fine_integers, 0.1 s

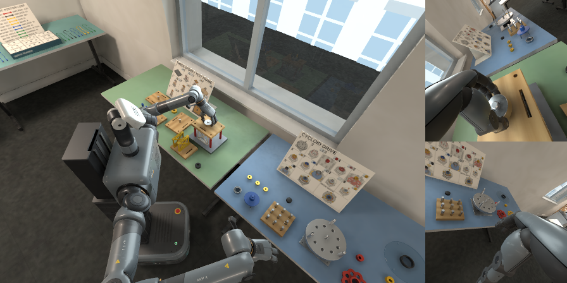R 539 -360 305, 0 0 -100, 100 0 0, 96, tips 17 -13 122, 29 106 123, 6 107 125, -18 107 121. L 389 453 173, 0 0 -100, -87 49 0, 43, tips 17 -15 124, 26 -75 124, 6 -75 124, -14 -43 56. Base. Camera 337 -547 1207, 5 63 -78, 100 -5 3
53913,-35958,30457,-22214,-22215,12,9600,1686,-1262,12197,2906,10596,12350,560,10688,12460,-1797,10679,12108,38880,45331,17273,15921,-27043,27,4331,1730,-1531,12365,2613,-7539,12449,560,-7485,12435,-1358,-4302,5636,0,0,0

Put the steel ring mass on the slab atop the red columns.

53893,-36004,30453,-22214,-22215,4,9600,1683,-1259,12197,2905,10593,12350,560,10686,12460,-1797,10676,12109,38890,45333,16663,15926,-27058,17,2842,2006,-4239,11758,2518,-6096,12167,560,-6157,12044,-1349,-4311,5638,0,2,3
